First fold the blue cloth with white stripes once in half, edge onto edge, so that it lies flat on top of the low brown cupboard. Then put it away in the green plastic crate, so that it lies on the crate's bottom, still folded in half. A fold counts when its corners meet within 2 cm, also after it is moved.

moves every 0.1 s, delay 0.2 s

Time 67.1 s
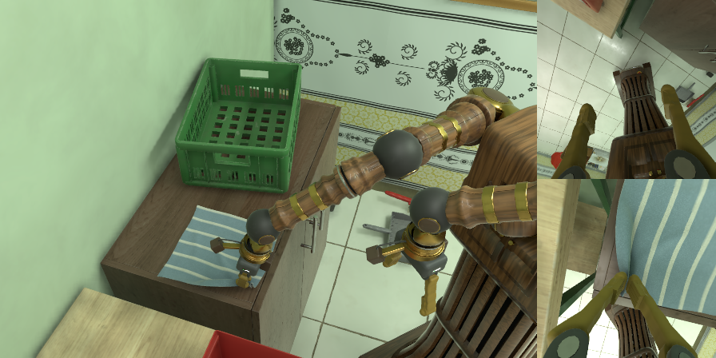C546 R485755415477597500530507595002e565661428 L565708377500600500456500590100e632618356

R516493542486498497500
R516496541487498497500
R515498540488498497500
R514500539489499497500e481502546
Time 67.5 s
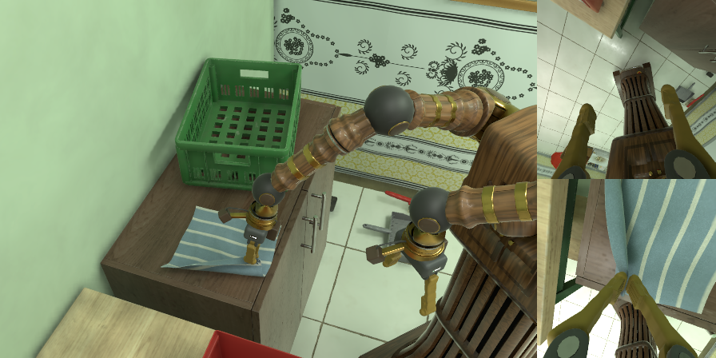C546 R489753429480597483529522593002e560648446 L564708377500600500456500590100e632618356

R514502539489499497500e483507545
R514504538489499497500
R514504537490499497500
R513504535491499498500
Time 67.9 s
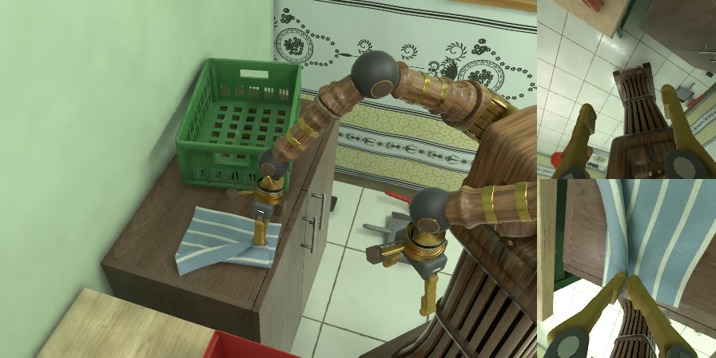C546 R493753440483594471528533590002e557644461 L564708377500600500456500590100e632618356

R512503531492499498500
R508502521
R505501511497499499500
hold
